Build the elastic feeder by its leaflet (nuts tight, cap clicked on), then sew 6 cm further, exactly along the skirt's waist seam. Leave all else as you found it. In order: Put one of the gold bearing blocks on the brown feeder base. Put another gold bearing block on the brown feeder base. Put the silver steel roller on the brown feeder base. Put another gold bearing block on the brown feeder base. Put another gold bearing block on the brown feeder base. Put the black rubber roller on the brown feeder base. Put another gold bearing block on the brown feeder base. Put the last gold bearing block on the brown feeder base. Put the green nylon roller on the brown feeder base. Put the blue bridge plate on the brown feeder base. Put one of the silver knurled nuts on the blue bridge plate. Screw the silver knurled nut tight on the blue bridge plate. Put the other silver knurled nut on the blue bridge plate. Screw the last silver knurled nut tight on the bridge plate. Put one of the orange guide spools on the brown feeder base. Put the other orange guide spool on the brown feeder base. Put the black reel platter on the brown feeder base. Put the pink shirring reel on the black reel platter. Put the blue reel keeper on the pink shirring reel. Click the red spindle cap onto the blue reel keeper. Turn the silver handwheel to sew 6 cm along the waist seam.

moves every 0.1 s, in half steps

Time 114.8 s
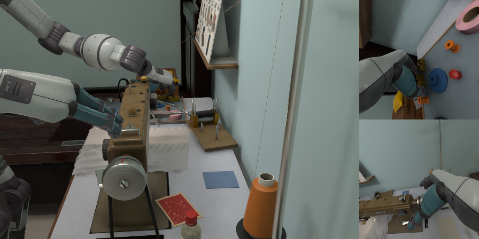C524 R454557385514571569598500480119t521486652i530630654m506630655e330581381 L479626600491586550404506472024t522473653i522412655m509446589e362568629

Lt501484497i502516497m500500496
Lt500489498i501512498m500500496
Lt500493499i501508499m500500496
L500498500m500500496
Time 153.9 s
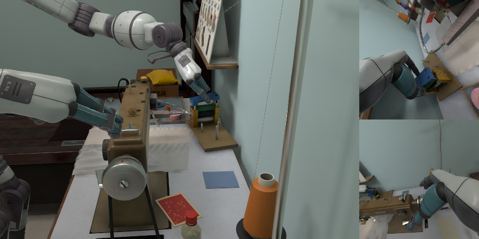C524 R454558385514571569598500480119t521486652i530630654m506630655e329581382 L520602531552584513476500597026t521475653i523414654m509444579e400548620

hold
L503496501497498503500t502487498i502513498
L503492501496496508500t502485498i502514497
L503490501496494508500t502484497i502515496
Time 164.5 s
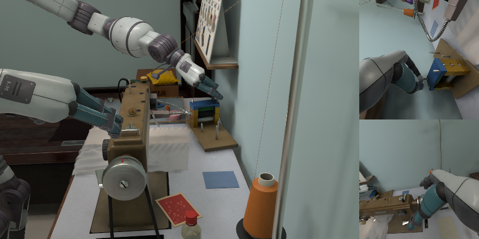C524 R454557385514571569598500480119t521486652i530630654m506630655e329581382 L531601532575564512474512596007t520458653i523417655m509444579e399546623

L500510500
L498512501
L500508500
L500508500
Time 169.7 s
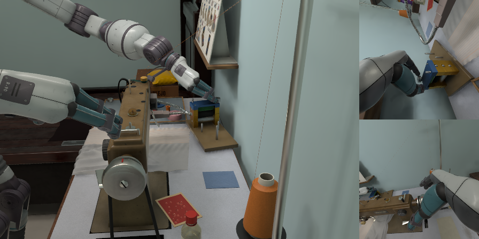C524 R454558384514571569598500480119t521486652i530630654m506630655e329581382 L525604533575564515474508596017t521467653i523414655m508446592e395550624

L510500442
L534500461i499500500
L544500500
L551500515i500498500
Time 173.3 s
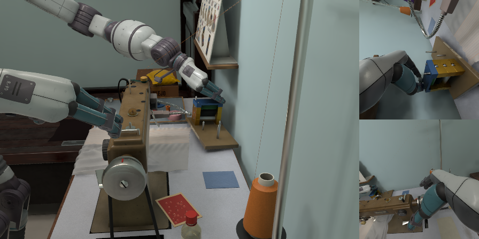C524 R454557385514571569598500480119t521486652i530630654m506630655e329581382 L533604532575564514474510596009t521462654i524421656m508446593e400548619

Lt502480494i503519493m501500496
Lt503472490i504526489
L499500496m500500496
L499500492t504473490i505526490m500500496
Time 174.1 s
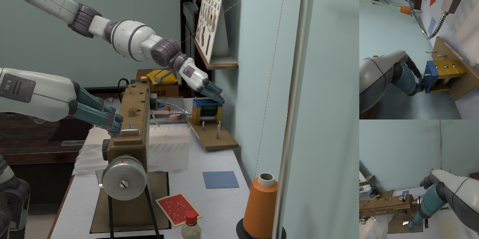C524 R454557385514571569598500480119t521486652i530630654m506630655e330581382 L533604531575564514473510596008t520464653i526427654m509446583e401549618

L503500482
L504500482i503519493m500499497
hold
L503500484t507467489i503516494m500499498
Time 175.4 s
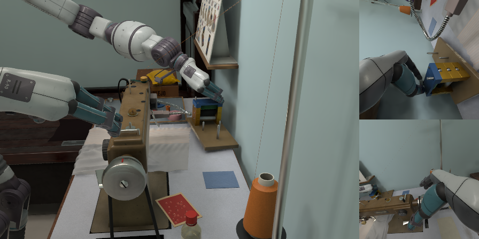C524 R454557385514571569598500480119t521486652i530630654m506630655e329581382 L534604528575564515473509596012t520471654i526433652m509444578e402550616

L508496472
L503496476
L501496478
hold
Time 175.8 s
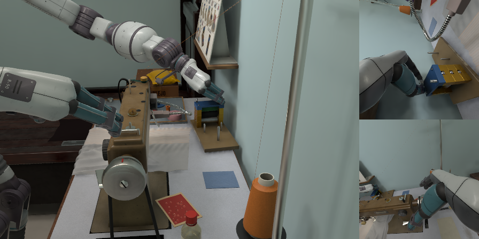C524 R454557385514571569598500480119t521486652i530630654m506630655e330581382 L535604527575564515473509596012t519472655i526435652m509444578e403550615

hold
L497498486497504497500
L494500496499506496500
L494502500501504496500
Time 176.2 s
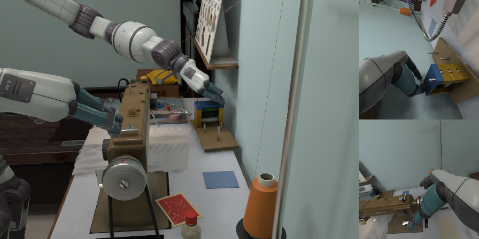C524 R454557385514571569598500480119t521486652i530630654m506630655e329581382 L534604527577563513476510596011t519470654i526433652m509444578e402549616

L494502502500502494500t504472493i501512495
L494502502499502492500t501492499i500505498
L501502502501500491500t500503500i501502499
L518500504504500494500
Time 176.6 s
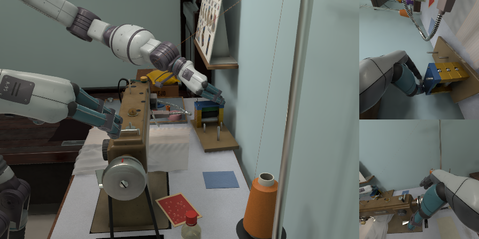C524 R454558385514571569598500480119t521486652i530630654m506630655e329581382 L534604527580559513477511597013t518471654i525430653m509444578e399552616

L533498512507500496500t500503500i501502499
L527498529i500501500
L502502537t501504500i500499500
L477500520t501502500i499492501m500501504
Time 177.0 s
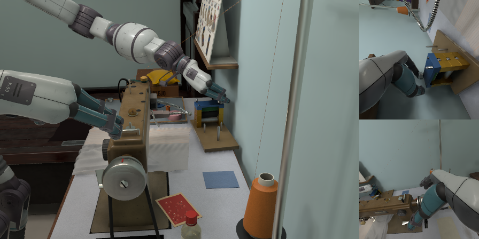C524 R454558384514571569598500480119t521486652i530630654m506630655e329581382 L538604532581557514477509597020t519474654i525423654m509444578e401549617

L460498499t502498499i498493500m500501507
L447498492t502495499i498496499m500500507
L446498490t502495499i499500499m500500508
L474500465t501496500m500500503
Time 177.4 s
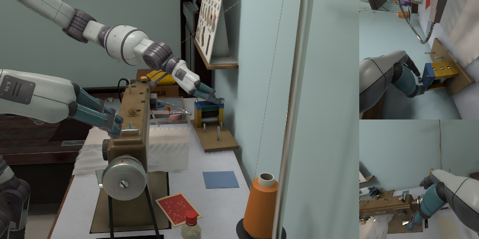C524 R454557385514571569598500480119t521486652i530630654m506630655e329581382 L527604530581557514477509597019t521470653i523415654m509445588e394554620

L507502439i500502500m500500503
L533502460m500500503
L546500498m500501504
L554500511t500496499m500500503
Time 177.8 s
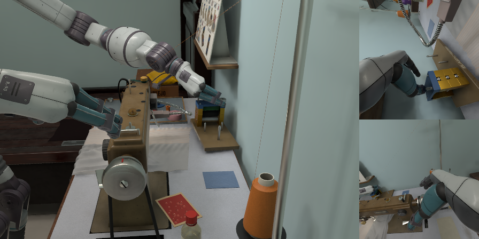C524 R454557384514571569598500480119t521486652i530630654m506630655e330581382 L533603524581557515476508597019t524470654i523416654m509446592e398556613

L559504512t498496499
L538506540t497495499
L507508565t496495499
L477504545
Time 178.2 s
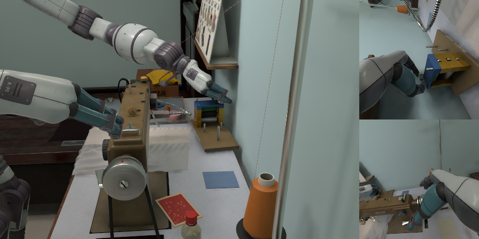C524 R455558385514571569598500480119t521486652i530630654m506630655e329581382 L538604533581557515476508597015t521466653i523416654m509446593e401550616

L458498506t499500500
L448496488t501501501
L449498487
L477500461i501505500
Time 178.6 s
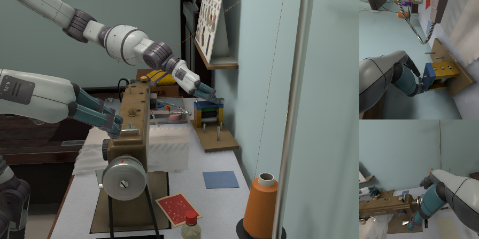C524 R454557385514571569598500480119t521486652i530630654m506630655e329581382 L528604530581557514477508597016t521467653i523416654m509446593e394554620

L511500437
L535500459i500501500
L545502496
L554504511t498494499
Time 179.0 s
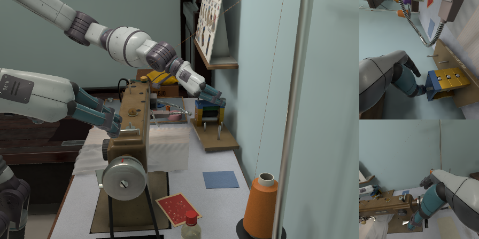C524 R453557385514571569598500480119t521486652i530630654m506630655e330581382 L533603524581557515476508597021t524473654i523418655m509446593e398556613

L558506515t497493498i500499500
L534508539t497491498
L504506562t497489498
L475504540t498489498
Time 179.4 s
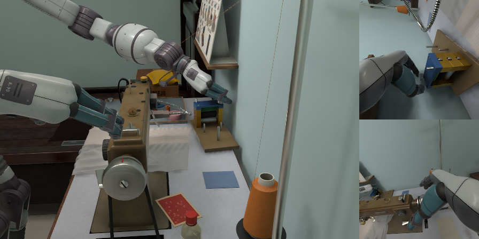C524 R455558385514571569598500480119t521486652i530630654m506630655e329581382 L538604533581557515476508597014t520465652i523417655m509445593e401550616

L455498504t500499500
L446500489t501503501
L450500489
L477502463i500504500
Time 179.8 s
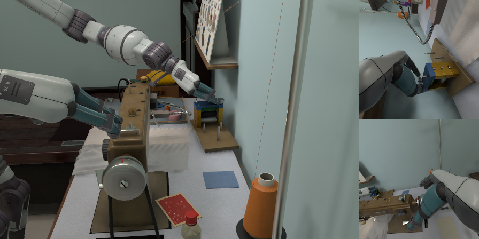C524 R454557385514571569598500480119t521486652i530630654m506630655e329581382 L527604530581557514477509597015t521466653i523416655m509445593e394554620

L508500436i500502500
L532500458
L543500496
L554500511
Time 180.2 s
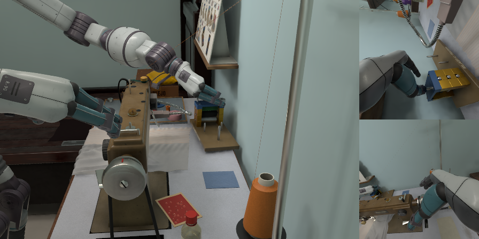C524 R454557385514571569598500480119t521486652i530630654m506630655e330581382 L532603524581557515476508597020t524472654i523417655m509445593e398556613

L558504517t497494499
L538508544t496493499i500499500
L507508567t496492499
L478506543t495494499
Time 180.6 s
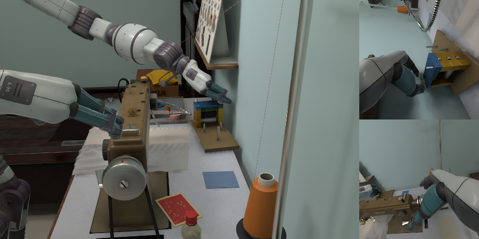C524 R455558385514571569598500480119t521486652i530630654m506630655e329581382 L538604533581557515476508597014t521465653i523417655m509445593e401550616

L458500506t499499500
L448500488t501502501
L452502489i500504499
L475504464t501502500i500506499
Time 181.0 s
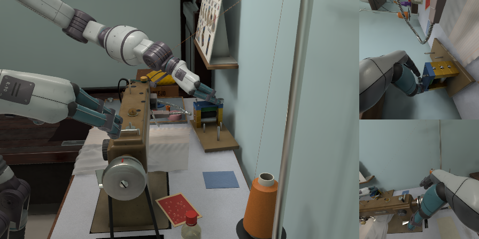C524 R454557385514571569598500480119t521486652i530630654m506630655e329581382 L527604530581557514477509597016t521467653i523416655m509446593e394554620

L506502441
L531502460i500501500
L544500498t501500500i500499500
L555502513
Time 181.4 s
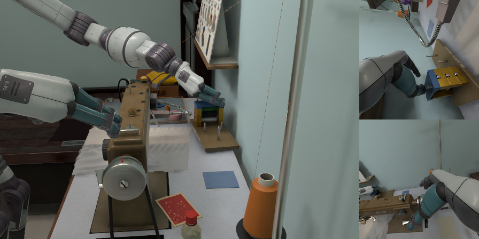C524 R453557385514571569598500480119t521486652i530630654m506630655e330581382 L532604525581557515476508597020t523472653i523417655m509445593e397556614

L561506512t499495500
L540508518t498492499
L511504526t498487499
L492500521
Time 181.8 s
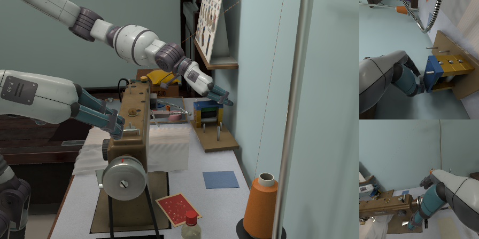C524 R455558385514571569598500480119t521486652i530630654m506630655e329581382 L539605529581557515477508597014t521465653i523416655m509445593e402551614

Lt500499500
Lt501502500
hold
Lt500502500
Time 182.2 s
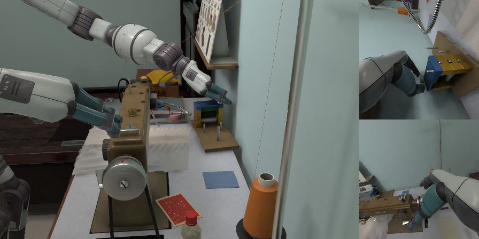C524 R454557385514571569598500480119t521486652i530630654m506630655e329581382 L538604529581557514477509597015t522466653i523416655m509445593e401551615

hold
L501500502
hold
hold
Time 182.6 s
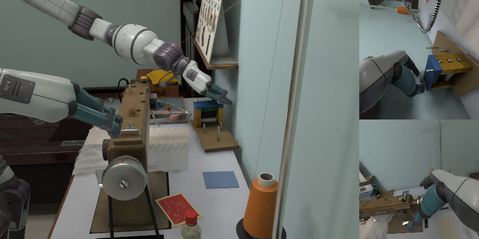C524 R454557385514571569598500480119t521486652i530630654m506630655e329581382 L538604530581557514477509597016t521467653i523416655m509445593e402551615

hold
L501500521
L495498537501498502500
L480498521
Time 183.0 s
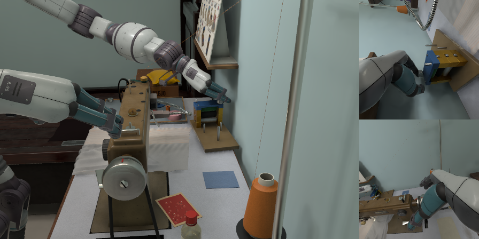C524 R454557385514571569598500480119t521486652i530630654m506630655e329581382 L537604534580557515476508597016t521467653i523416655m509445593e401549618

L462500494500500500500
L451504485
L449502485i501506499
L475500462i501509499
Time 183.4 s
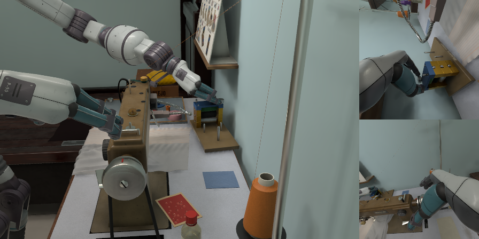C524 R454558385514571569598500480119t521486652i530630654m506630655e329581382 L528604531580557515476508597016t521467653i523415655m509446593e394554620

L506500437i501507499
L532500456i500501500
L545500496i500499500
L557502513
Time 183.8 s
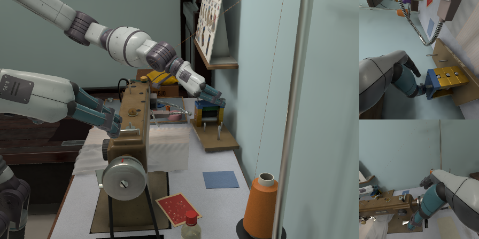C524 R454557385514571569598500480119t521486652i530630654m506630655e330581382 L533604525580557516475508597022t523474654i523418654m509445593e398556613

L559506512t498494499i500499500
L535506535t498488499
L496504558t500490499
L466498539t500496499
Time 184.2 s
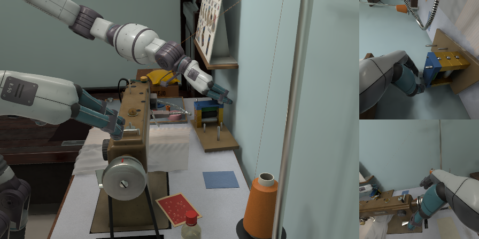C524 R455558384514571569598500480119t521486652i530630654m506630655e330581382 L538605533580557515476508597014t521465653i523417655m509445593e401550616

L450496502t500501500
L446500490
L451504491
L480502465t500501500i500506499
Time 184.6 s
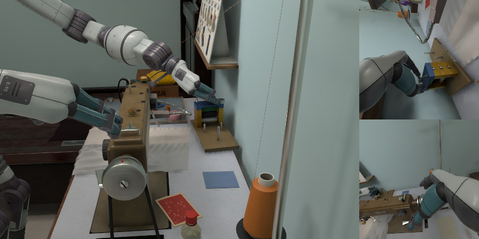C524 R454558385514571569598500480119t521486652i530630654m506630655e329581382 L527605531580557515476508597015t521467653i523416655m509445593e394554620

L509500438t500501500i500503500
L534498457i500501500
L546498487t502485498i500499500
L554498499t502477498i500499500
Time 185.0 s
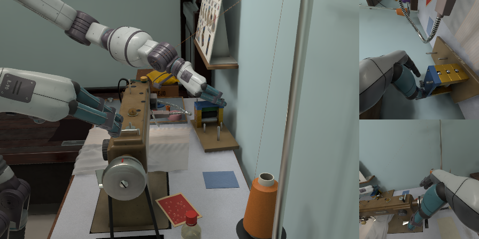C524 R454557385514571569598500480119t521486652i530630654m506630655e330581382 L534604526580557516475508597027t520478654i523417655m509445593e398555614

L551500500t502474497
L525502532t502481497
L494500557t502484497
L467500540t501493498
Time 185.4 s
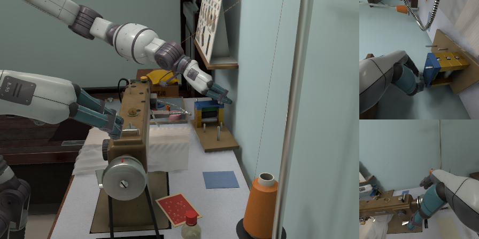C524 R454558384514571569598500480119t521486652i530630654m506630655e329581382 L538604533580557515476508597007t522458651i523417655m509445593e401550616

L455498504t500505501
L448500490t499509502
L450502489t499509502i501506499
L475502464i501508499
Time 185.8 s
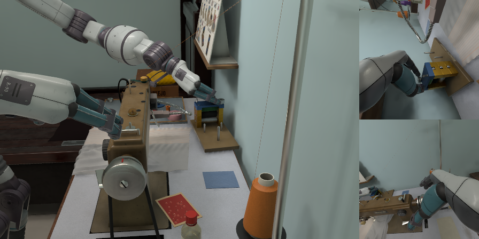C524 R454558385514571569598500480119t521486652i530630654m506630655e329581382 L527605531580557515476508597016t521467653i523416655m509445593e394554620

L506498437t500502500
L534498455i500501500
L550498486t502485498i500499500
L558496498t502478498
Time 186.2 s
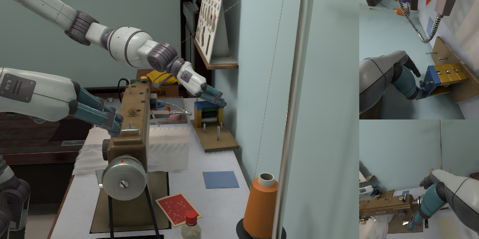C524 R454557385514571569598500480119t521486652i530630654m506630655e330581382 L535604526580557516475508597027t520479654i523418655m509445593e398555614

L552498499t502474497
L524502534
L492500559t502485498
L467500540t501495499
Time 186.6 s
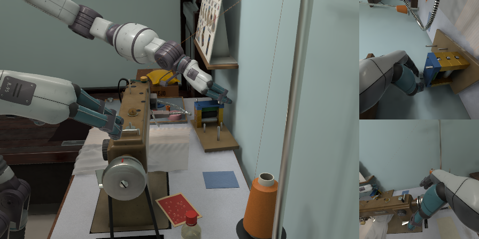C524 R454558384514571569598500480119t521486652i530630654m506630655e329581382 L538604533580557515476508597008t522459652i523417655m509445593e401550616

L453498503t500505501
L448500488t499508501i500501500
L449502487i501507499
L477500463i501508499
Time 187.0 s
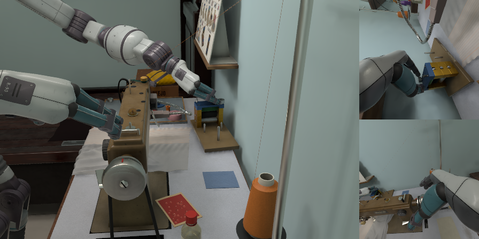C524 R454558384514571569598500480119t521486652i530630654m506630655e329581382 L527604531580557515476508597015t521466653i523416655m509445593e394554620

L509498438
L534498457i499500500
L545502496
L552500512t499497500i500499500
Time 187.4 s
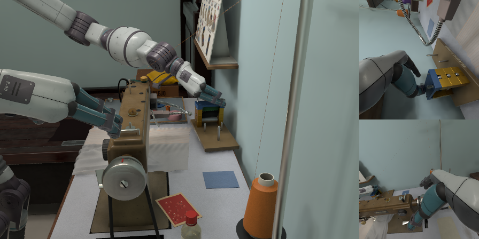C524 R454557385514571569598500480119t521486652i530630654m506630655e330581382 L533604525580557516476508597020t523472653i523417655m509445593e398556613

L554502511i500499500
L535504518t497492500
L509504527t499491499
L493502523t500494499
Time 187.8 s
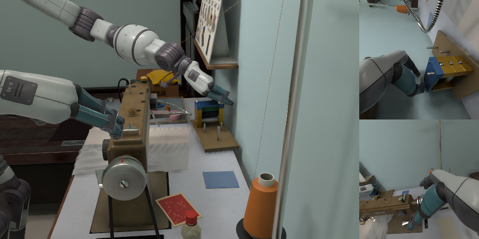C524 R455558385514571569598500480119t521486652i530630654m506630655e329581382 L539605529580558515476508597015t521466653i523417655m509445593e402551614

Lt501499500
Lt501501500
hold
Lt500502500
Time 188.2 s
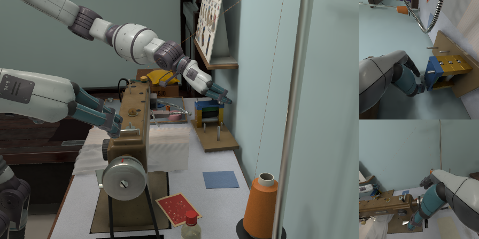C524 R454557385514571569598500480119t521486652i530630654m506630655e329581382 L538604530581557515476508597015t522466653i523417655m509445593e402551615

hold
L498500513
L498502532
L489502531
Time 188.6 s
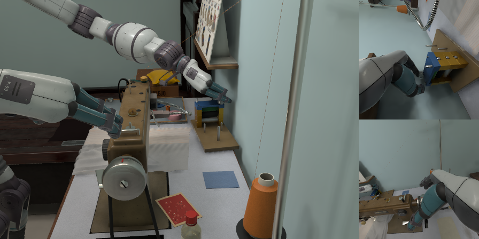C524 R454557385514571569598500480119t521486652i530630654m506630655e329581382 L538604534581557515476508597016t521467653i523417655m509445593e401550617

L470502504
L454504488
L441508488i501504499
L454506475i501509498
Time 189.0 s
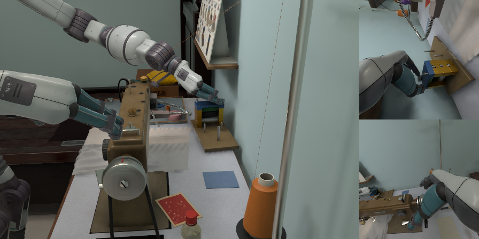C524 R454558384514571569598500480119t521486652i530630654m506630655e329581382 L529605532580557515476508597019t520468653i523412655m509445593e395554620

L489500447i501509499
L521498442i500503500
L541502478i500500501
L551500506t501499500i500499500
